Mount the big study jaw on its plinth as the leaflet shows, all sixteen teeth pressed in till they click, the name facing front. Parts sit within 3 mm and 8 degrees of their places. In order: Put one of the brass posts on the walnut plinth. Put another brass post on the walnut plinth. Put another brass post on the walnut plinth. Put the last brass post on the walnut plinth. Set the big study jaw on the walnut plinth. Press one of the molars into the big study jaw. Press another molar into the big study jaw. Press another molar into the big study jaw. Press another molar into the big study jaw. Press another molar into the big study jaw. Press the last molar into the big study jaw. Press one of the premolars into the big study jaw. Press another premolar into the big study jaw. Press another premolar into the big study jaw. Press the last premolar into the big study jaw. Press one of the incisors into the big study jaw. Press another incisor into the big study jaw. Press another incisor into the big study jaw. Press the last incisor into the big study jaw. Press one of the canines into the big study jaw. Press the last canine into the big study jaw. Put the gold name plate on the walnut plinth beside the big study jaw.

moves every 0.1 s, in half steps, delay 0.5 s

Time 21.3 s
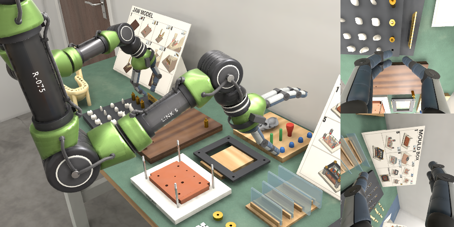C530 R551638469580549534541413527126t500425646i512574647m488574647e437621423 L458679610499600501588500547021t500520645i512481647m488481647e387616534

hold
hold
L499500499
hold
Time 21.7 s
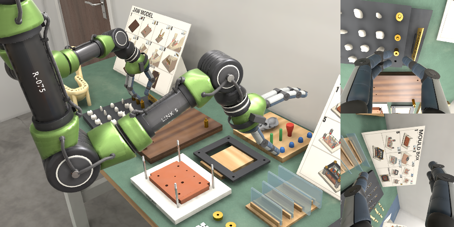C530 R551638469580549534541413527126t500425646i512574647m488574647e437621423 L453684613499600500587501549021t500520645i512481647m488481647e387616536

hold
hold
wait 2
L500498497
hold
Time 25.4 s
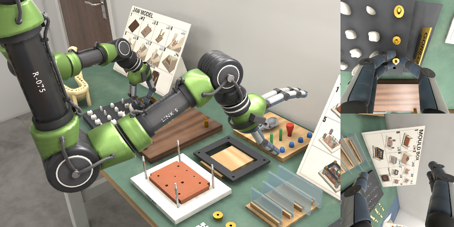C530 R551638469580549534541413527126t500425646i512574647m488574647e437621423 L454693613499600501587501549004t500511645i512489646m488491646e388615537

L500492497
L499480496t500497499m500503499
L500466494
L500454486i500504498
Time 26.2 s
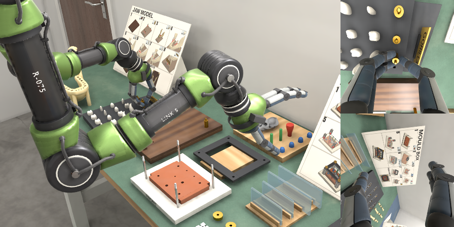C530 R551638470580549534541413527126t500425646i512574647m488574647e437621423 L454691612499600501587501549004t500511645i512489647m488490646e388615536

L523466381499526499500t500496499
L525476374499528499500
L523484369499528499500
L522492368499528501500
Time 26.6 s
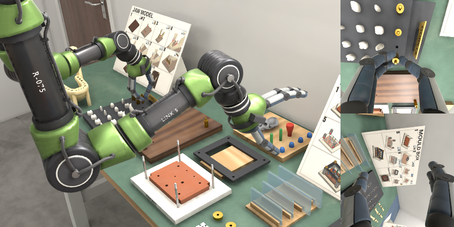C530 R551638469580549534541413527126t500425646i512574647m488574647e437621423 L456683607499600501589500546004t500511645i512489646m488490646e385617530

L520498370499528501500
L518508375499526499500
L515516387499524499500
L512522401499520499500
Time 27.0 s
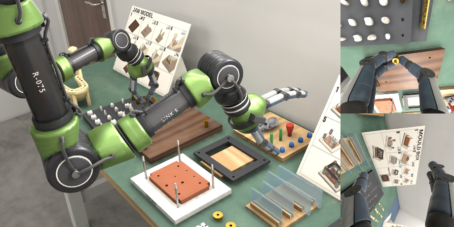C530 R551638469580549534541413527126t500425646i512574647m488574647e437621423 L460677587499600502595500532004t500511645i512489646m488490646e379620521

L511526419499516499500
L507530440
L504534459
L501530476500502500500
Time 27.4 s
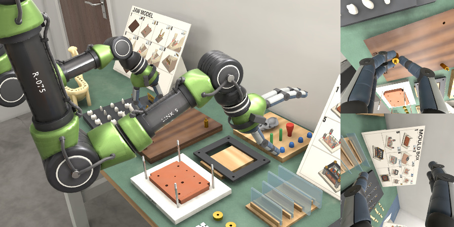C530 R551638469580549534541413527126t500425646i512574647m488574647e437621423 L464677566499600502599500517003t500511645i512489647m488490646e373621514

L500524489
L499514496
hold
L497500500499500499500
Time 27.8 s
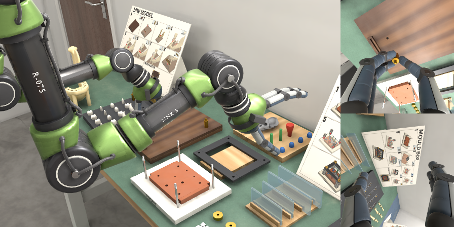C530 R551638469580549534541413527126t500425646i512574647m488574647e437621423 L466681554500600502600500509003t500511645i512489647m488490646e371621512

hold
hold
hold
L499500499
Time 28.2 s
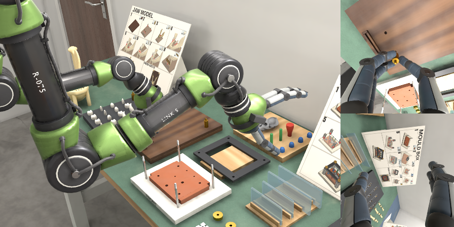C530 R551638469580549534541413527126t500425646i512574647m488574647e437621423 L466686551499600502600500508003t500511645i512489647m488490646e371621512

hold
hold
hold
hold
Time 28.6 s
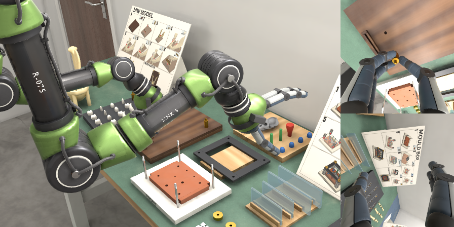C530 R551638469580549534541413527126t500425646i512574647m488574647e437621423 L466686551500600501600500508003t500511645i512489647m488490646e371621512

L497502500497500500500
L494504500494500500500
L496508501493500499500
L496508501493500499500
L497508500
L497508500
L497508500
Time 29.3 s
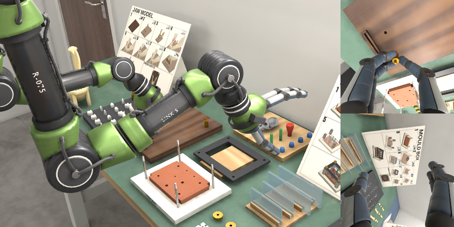C530 R551638469580549534541413527126t500425646i512574647m488574647e437621423 L466687551500600500600500508003t500511645i512489647m488490646e371621512

L497508500
L499508499
L499508499
L497508500
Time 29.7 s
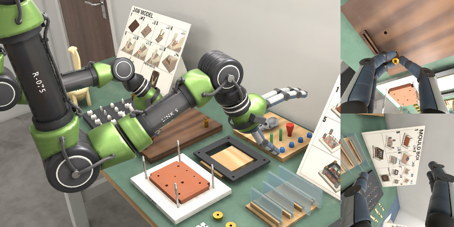C530 R551638469580549534541413527126t500425646i512574647m488574647e437621423 L465688551500600497600500508003t500511645i512489647m488490646e371621513

L497508500
L497506500
L497506500i500504499
Lt500497499i500503499m500502499
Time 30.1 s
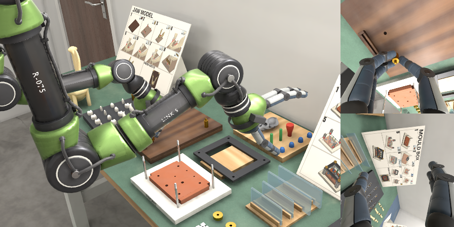C530 R551638469580549534541413527126t500425646i512574647m488574647e437621423 L465690551500600497600500508003t500511645i512489647m488490646e371621513

L499502499
hold
hold
hold
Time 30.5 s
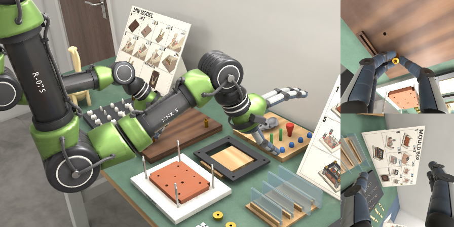C530 R551638469580549534541413527126t500425646i512574647m488574647e437621423 L465691551500600497600500508003t500511645i512489647m488490646e372621513

hold
L497500500
hold
hold
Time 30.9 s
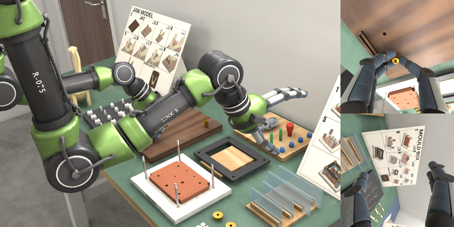C530 R551638469580549534541413527126t500425646i512574647m488574647e437621423 L465692551500600497600500508004t500511645i512489647m488490646e372621513

Lt500499500i500502500m500501500
Lt500499500i500500501m500500501
Lt500502500i500498500m500498500
Lt500503500i500497500m500497500
Lt500504499i500496499m500496499
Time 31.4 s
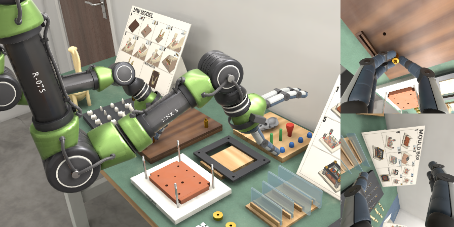C530 R551638469580549534541413527126t500425646i512574647m488574647e437621423 L465692551500600497600500508004t500511645i512489647m488490646e372621513

Lt500507500i500493500m500492500
L499500499i500495500
Lm500495501
Lm500498500
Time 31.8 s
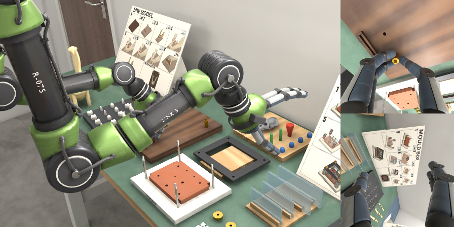C530 R551639469580549534541413527126t500425646i512574647m488574647e437621423 L465692551500600497600500508007t500512645i512488647m488489646e372621513

hold
hold
L497498500
hold
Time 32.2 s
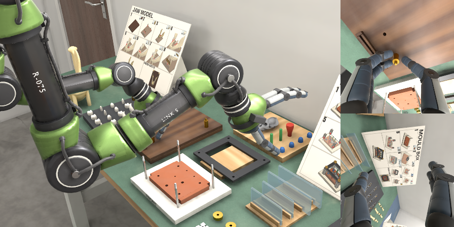C530 R551638469580549534541413527126t500425646i512574647m488574647e437621423 L465692551500600497600500508020t500519645i512482647m488482647e372621513

L499496499
L499488499
L500476500
L497464503
L494456509
L489450528
L484448557500496500500
L480450587501494501500
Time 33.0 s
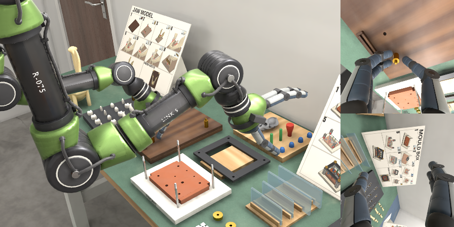C530 R551638469580549534541413527126t500425646i512574647m488574647e437621423 L465691551500600497600500508021t500519645i512482647m488481646e372621513

L475456609503492500500
L474464622503492500500
L471472628503490500500
L471480628503490503500
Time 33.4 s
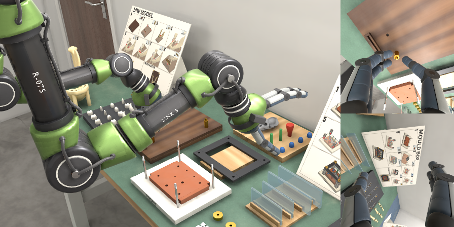C530 R551638469580549534541413527126t500425646i512574647m488574647e437621423 L464684554500600497600500508021t500519645i512482647m488481646e371621512

L471486628504490501500
L471492628504490501500
L468498628504490501500
L467506624504490501500
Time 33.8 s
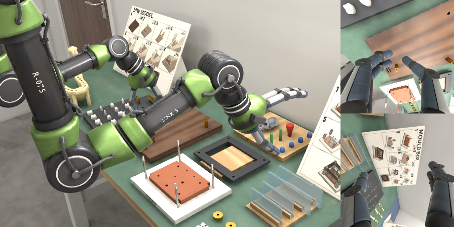C530 R551639469580549534541413527126t500425646i512574647m488574647e437621423 L461677572501600498599499513021t500519645i512482647m488481646e375621516

L469512615504490501500
L473518602
L477524587503494500500
L481528568
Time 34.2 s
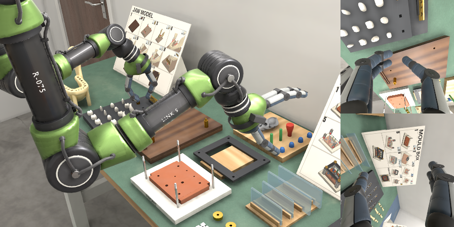C530 R551638469580549534541413527126t500425646i512574647m488574647e437621423 L456675593500600499598500518021t500519645i512482647m488481646e381619524

L487532548
L491530530501498501500
L496526513
L497516503
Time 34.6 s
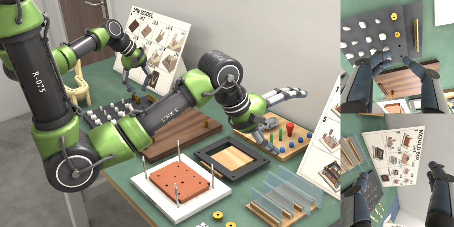C530 R551638470580549534541413527126t500425646i512574647m488574647e437621423 L451678614500600500597500524021t500519645i512482647m488481646e386615538

L499510499
hold
hold
hold
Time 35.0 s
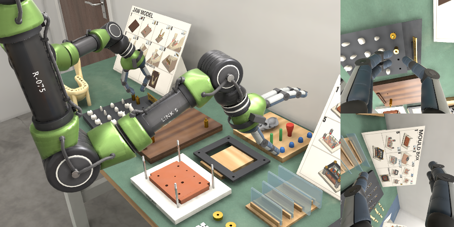C530 R551638470580549534541413527126t500425646i512574647m488574647e437621423 L449683621499600501597501525021t500519645i512482647m488481646e388613543

hold
hold
hold
L500496497
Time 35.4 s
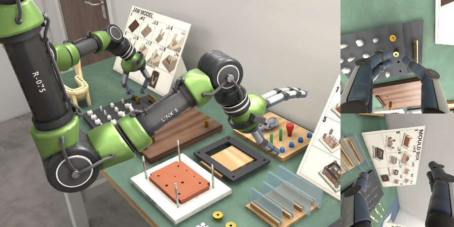C530 R551638469580549534541413527126t500425646i512574647m488574647e437621423 L449685621499600501597501525021t500519645i512482647m488481646e388613544

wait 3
L499512499
L500526497
L500534497
L500534497
L499526499
L499518499
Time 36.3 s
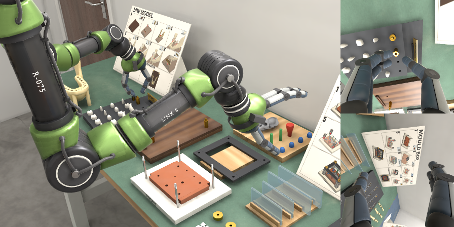C530 R551638469580549534541413527126t500425646i512574647m488574647e437621423 L449685621499600501597501525021t500519645i512482647m488481646e388613544

hold
hold
L499500499
hold
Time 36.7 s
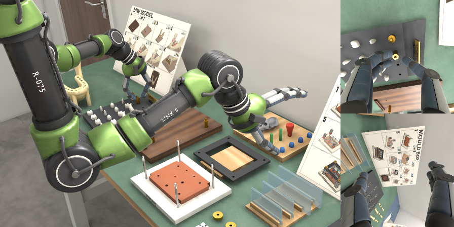C530 R551638469580549534541413527126t500425646i512574647m488574647e437621423 L449690621499600501597501525021t500519645i512482647m488481646e389612545

hold
hold
Lt500495500i500506499m500504500
hold
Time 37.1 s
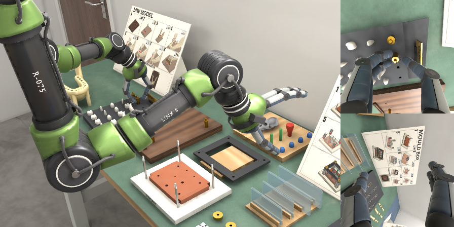C530 R551638469580549534541413527126t500425646i512574647m488574647e437621423 L449692621499600501597501525021t500519645i512482647m488481646e389612545

Lt500495500i500506500m500504500
Lt500495500i500505500m500504500
Lt500495500i500505500m500504500
Lt500495500i500505500m500504500
Lt500499500i500501500m500504500
Lm500505500
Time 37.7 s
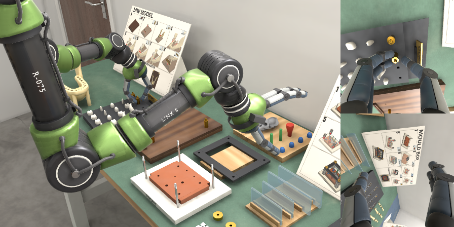C530 R551638469580549534541413527126t500425646i512574647m488574647e437621423 L449692621499600501597501525012t500515645i512486646m488485646e389612545

Lt500497499i500503499m500501500
Lt500493498i500506498m500502499
Lt500494498i500505498m500500499
Lm500501499
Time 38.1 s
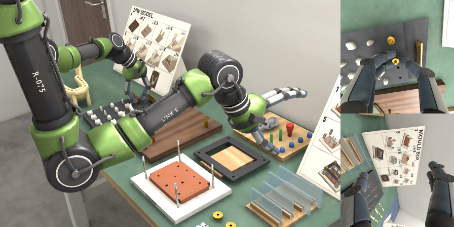C530 R551638469580549534541413527126t500425646i512574647m488574647e437621423 L449692621499600501597501525005t500511646i512489647m488488647e389612545

Lt500497499m500502499
hold
Lm500503499
L499496499
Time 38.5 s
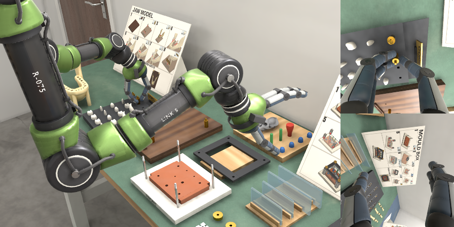C530 R551638469580549534541413527126t500425646i512574647m488574647e437621423 L449692621499600501597501525004t500510646i512490647m488489647e389612545

L499490499t500496498i500504499
L499480499
L501470499
L508460494t500497499
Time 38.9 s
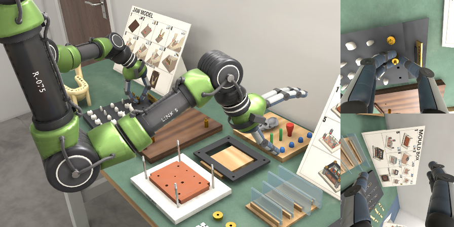C530 R551638469580549534541413527126t500425646i512574647m488574647e437621423 L449692621499600501597501525004t500510646i512490647m488489647e389612545

L520454486
L542450474500498500500
L563448461500496500500
L585456449500494500500
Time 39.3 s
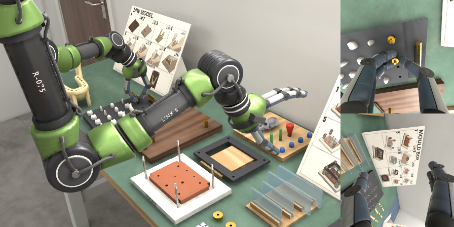C530 R551638470580549534541413527126t500425646i512574647m488574647e437621423 L449691621499600501597501525004t500510645i512490647m488489647e389612545

L597466440500494500500
L605478437500494500500
L605488437499492499500
L599498440
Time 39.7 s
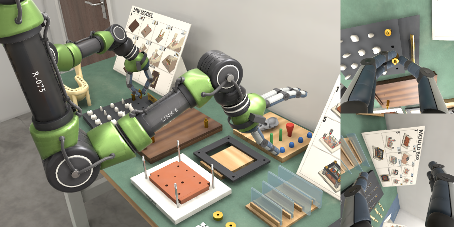C530 R551638469580549534541413527126t500425646i512574647m488574647e437621423 L455682618499600501597501526004t500510646i512490647m488489647e390613542

L588508446500494497500
L573516454501496499500
L560520461501496499500
L542526471
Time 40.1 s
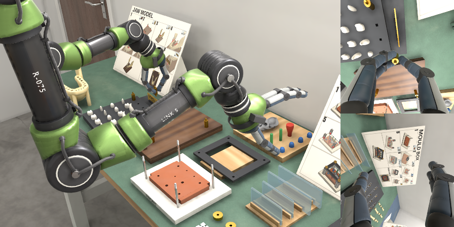C530 R551638469580549534541413527126t500425646i512574647m488574647e437621423 L472678608499600501596501530004t500510646i512490647m488489646e397612540

L528528483
L514526488
L506520494
hold
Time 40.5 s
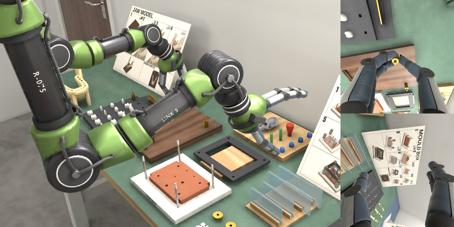C530 R551639469580549534541413527126t500425646i512574647m488574647e437621423 L485680601499600501595501532004t500510646i512490647m488489646e402610540

hold
L497500500
hold
hold
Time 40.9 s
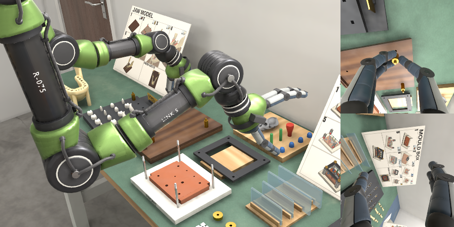C530 R551639469580549534541413527126t500425646i512574647m488574647e437621423 L490685598499600501594500533004t500510646i512490647m488489646e407608541

hold
hold
hold
hold
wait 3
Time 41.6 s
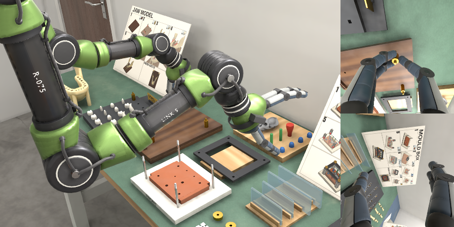C530 R551638469580549534541413527126t500425646i512574647m488574647e437621423 L490686598499600501594500533004t500510646i512490647m488489646e407608541

L496502499496500501500
L493504499493500502500
L493508499490498502500
L494510500489500500500
L497510500
L497508500
L497508497
L497506497
L499506499
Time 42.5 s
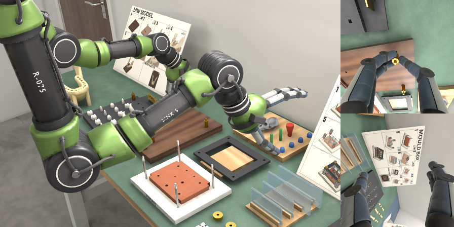C530 R551638469580549534541413527126t500425646i512574647m488574647e437621423 L489687598499600498594502533004t500510646i512490647m488489646e408607542

L499506499
L497508500
L497510500m500503499
L497510500t500496499
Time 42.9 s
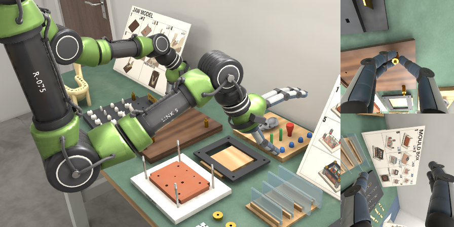C530 R551638469580549534541413527126t500425646i512574647m488574647e437621423 L489689598499600494594503533004t500510646i512490647m488489646e409605544

L496510499t500495498m500504498
hold
hold
hold
